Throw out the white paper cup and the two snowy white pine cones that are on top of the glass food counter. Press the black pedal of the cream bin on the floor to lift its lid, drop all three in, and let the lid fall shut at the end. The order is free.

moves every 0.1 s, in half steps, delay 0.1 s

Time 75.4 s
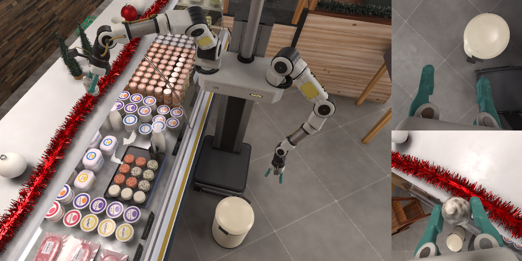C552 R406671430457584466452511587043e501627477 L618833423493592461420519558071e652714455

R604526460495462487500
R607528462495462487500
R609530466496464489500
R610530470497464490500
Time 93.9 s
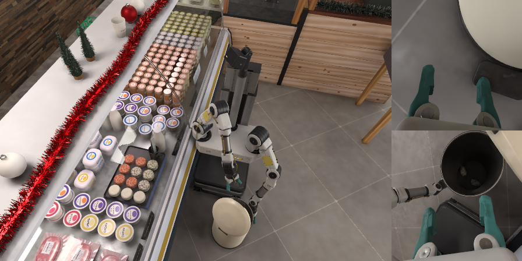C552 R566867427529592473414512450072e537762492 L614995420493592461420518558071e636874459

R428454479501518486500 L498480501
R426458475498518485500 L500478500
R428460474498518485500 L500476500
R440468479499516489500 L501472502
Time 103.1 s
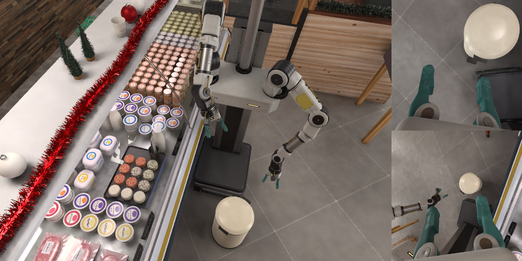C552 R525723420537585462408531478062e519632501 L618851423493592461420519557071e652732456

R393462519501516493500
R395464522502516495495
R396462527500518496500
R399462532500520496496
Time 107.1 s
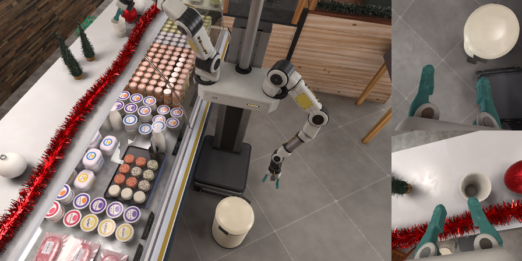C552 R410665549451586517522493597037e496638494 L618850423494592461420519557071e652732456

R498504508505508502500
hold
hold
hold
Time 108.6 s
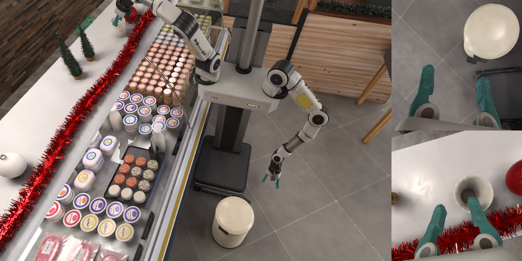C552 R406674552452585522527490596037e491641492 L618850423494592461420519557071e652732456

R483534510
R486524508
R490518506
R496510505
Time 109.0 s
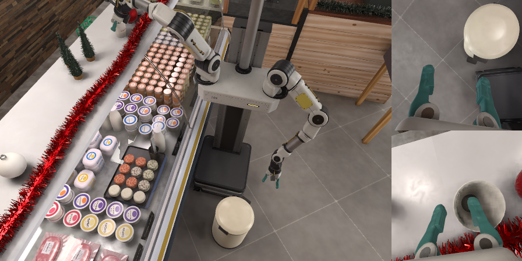C552 R401682555452585522527490596037e487643493 L618850423494592461420519557071e652732456

hold
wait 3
R500498500500500500463
hold
hold
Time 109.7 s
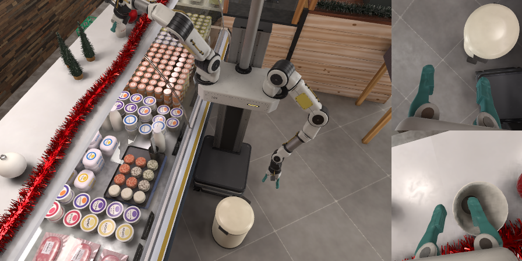C552 R401683555452585522527490596037e486643493 L618850423494592461420519557071e652732456

hold
hold
hold
hold
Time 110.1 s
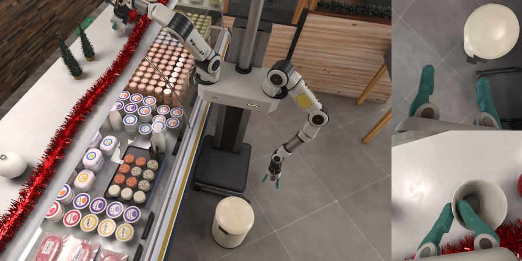C552 R401683555452585522527490596003e486643493 L618850423494592461420519557071e652732456

hold
R503496501
R504486500
R506472499
R511456496
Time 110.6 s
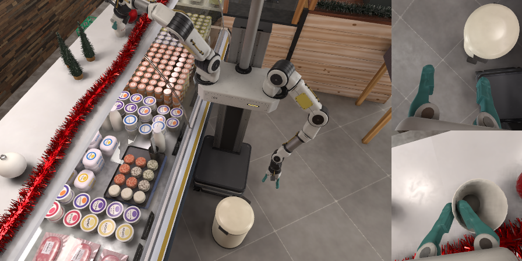C552 R401683555452585522527490596003e486643493 L618850423494592461420519557071e652732456

R517444493
R528432489
R537428484
R539438483
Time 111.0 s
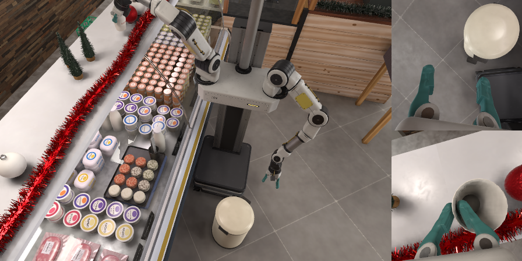C552 R405671553451584523527490596003e490641493 L618850423494592461420519557071e652732456

R533452486
R518474492
R506492499
hold
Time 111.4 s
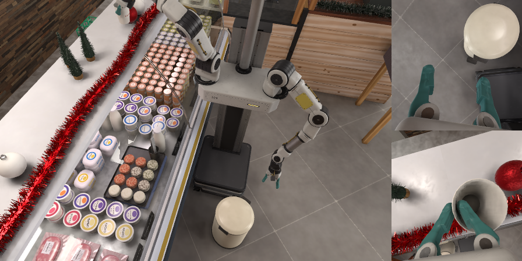C552 R411661550451584523527490596003e495640491 L618850423494592461420519557071e652732456

hold
R494496481500490500500
R488494459500480500500e513492502
R483492438499470498500e518490504
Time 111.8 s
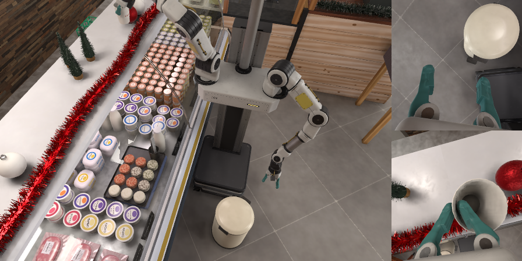C552 R410661548451585521525490596003e495639491 L618850423494592461420519557071e652732456

R482490427499464498500e517492506
R483490420499462498500e516494505
R486492418499460498500
R490492416497460499500
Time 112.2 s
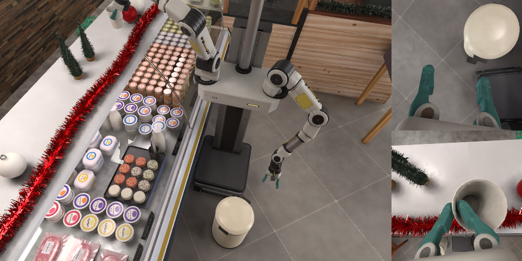C552 R407659534448585509501490599003e499638492 L618850423494592461420519557071e652732456

R494492416497460499500
R496492415498460501500
R499492413498460501500
R505494415497460499500
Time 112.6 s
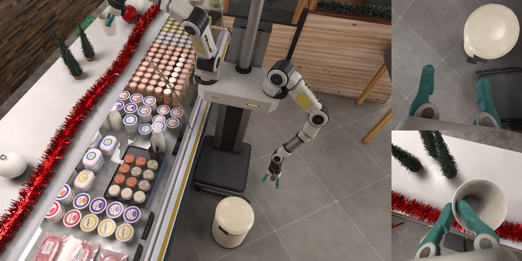C552 R405658515448585493472490595003e502637492 L618850423494592461420519557071e652732456

R507494415497460499500
R511496413498460501500
R516496415498462501500
R522498412498460501500
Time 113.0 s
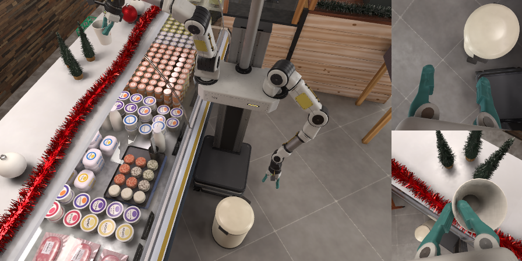C552 R406657499452585480448491585003e504636493 L618850423494592461420519557071e652732456

R524500413498460501500
R527502414498460501500e512496509
R532502415498462501500
R537506415498462501500
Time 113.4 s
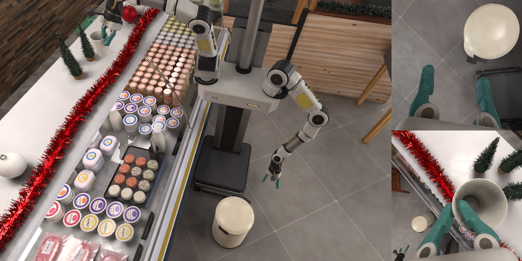C552 R411657477460585465424491564003e507635494 L618851423494592461420519557071e652732456

R541510415497460499500
R544514415497460499500
R549518415498460501500
R554522417498460501500
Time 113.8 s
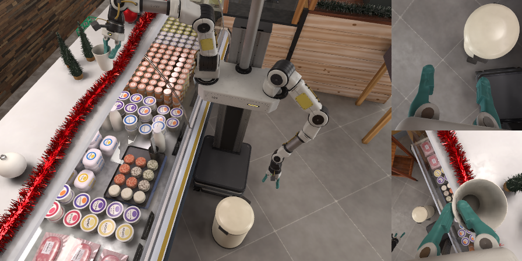C552 R419659458472584454409491539003e509635494 L618851423494592461420519557071e652732456

R558528419497462499500
R561538422497462499500
R566546426497462499500
R569552431499464498500
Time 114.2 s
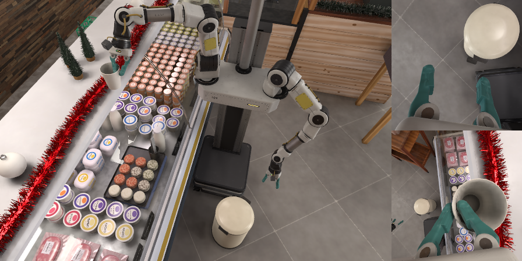C552 R432666440486583447401491512003e512635494 L618851423494592461420519557071e652732456

R570560437501466497500
R570568445502468499500
R571574451502470499500
R573576459502472499500
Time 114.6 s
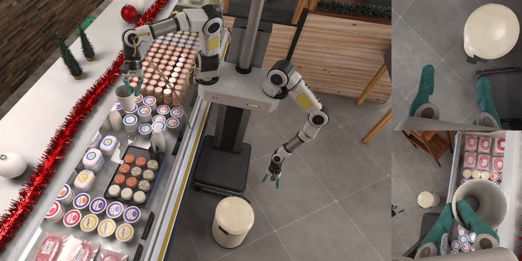C552 R445677427499584445401492489003e515635493 L618851423494592461420519557071e652732456

R572576464503474498500
R571580471503476498500
R574582477503476498500
R575582483503478498500
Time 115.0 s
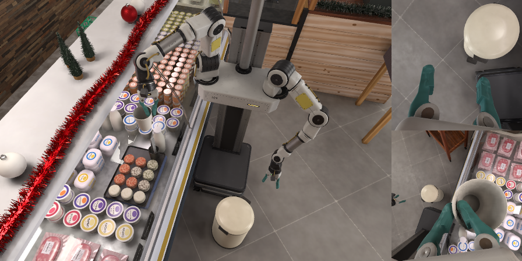C552 R462696417512585448406493467003e517636490 L618851423494592461420519557071e652732456

R575582487504478500500
R577582491504480500500
R578580495504480500500
R579578501504480500500
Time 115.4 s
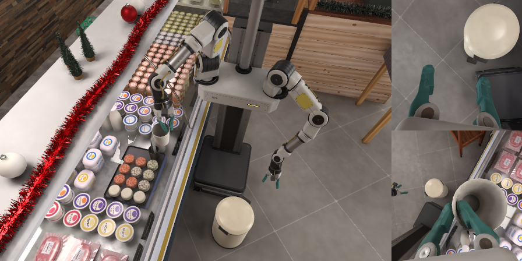C552 R478714413520586454412495452003e520637486 L618851423494592461420519557071e652732456

R582578507504482500500
R579576510504484500500
R582576516504482500500
R582572520504482500500
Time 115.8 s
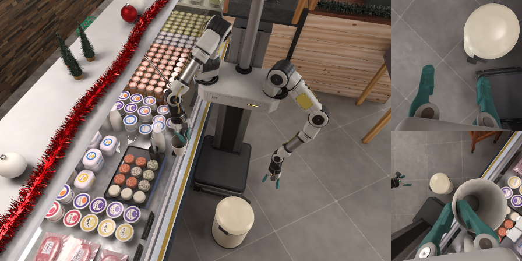C552 R494729413526588459419497442003e524640482 L618851423494592461420519557071e652732456

R582570523507482501500
R573562523507484501500e528518477
R561552523504488500500e526516481
R549540521503490501500
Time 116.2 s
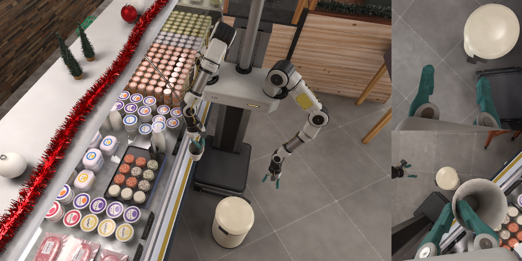C552 R513747417530590468428500430003e529643477 L618851423494592461420519557071e652732456

R533528518503494501500
R518514511502496499500
hold
R499498503
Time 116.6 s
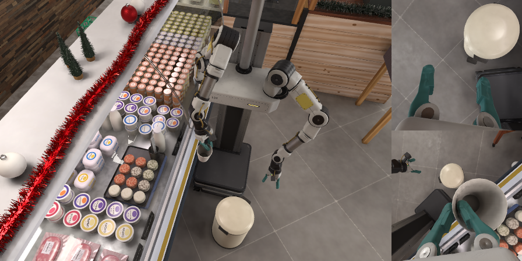C552 R521754420532590472432501427003e532645475 L618851423494592461420519557071e652732456

hold
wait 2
R497498502
hold
R497498504
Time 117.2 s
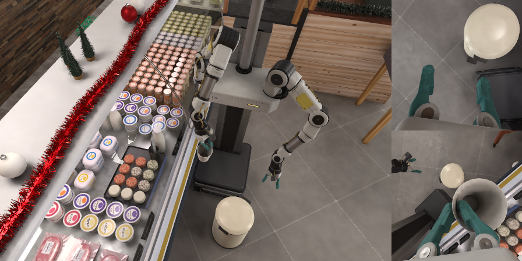C552 R521754420532590472432501426003e532645475 L618851423494592461420519557071e652732456

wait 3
L499500503
R499506503e500508500 L499506503e500508500
R499514503e500518500 L498514501e500516500
R498524501e501526502 L498522501e501524497
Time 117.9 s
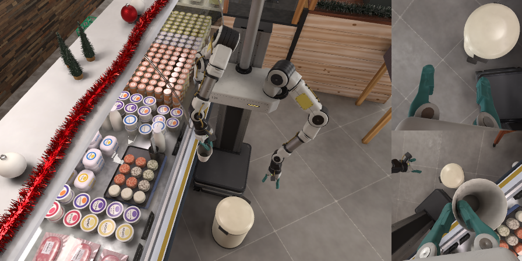C552 R521754421532590472432501426003e532645475 L618851423494592461420519557071e652732456

R498530501e500534500 L500530500e501532497
R499538503e500540500 L501538502e500540500
R499544503e501544497 L499544503e498546501
R497552504e500548491 L498550501e495552503
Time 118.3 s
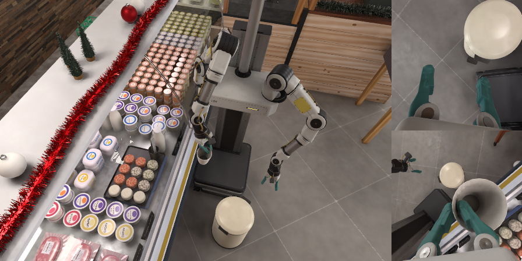C552 R521761421532590472432501426003e532652475 L618858423494592461420519557071e652739456

R499546503e499546494 L498546501e496546500
R498542501e501542497 L499542503e497542499
R498538501e501540502 L499536503e502540499
R497540504e500542500 L498540501e500542500
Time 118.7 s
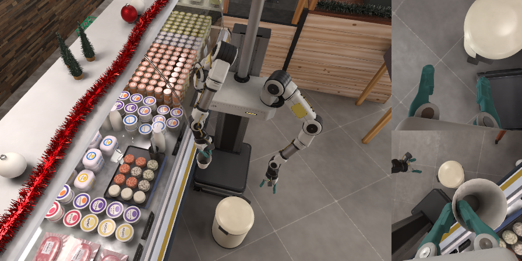C552 R521770421532590472432501426003e532662474 L618867423494592461420519557071e651749456

R497538504e500540500 L500538500e500542500
R498538501e500540500 L500538500e500540500
R498538501e500540500 L500538500e500540500
R499540503e500542500 L499540503e499542498
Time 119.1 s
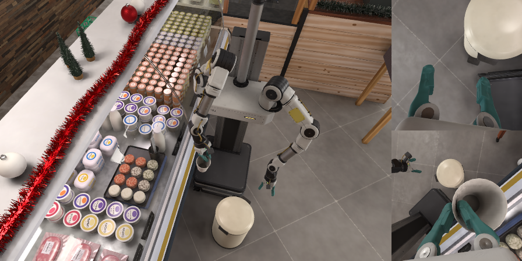C552 R521779421532590472432501426003e532671474 L618876423494592461420519557071e651758456

R499538503e499540503 L499538503e502540499
R499540503e500542500 L498540501e500542500
R499540503e500542500 L498540501e500542500
R498542501e501544497 L500540500e500542500
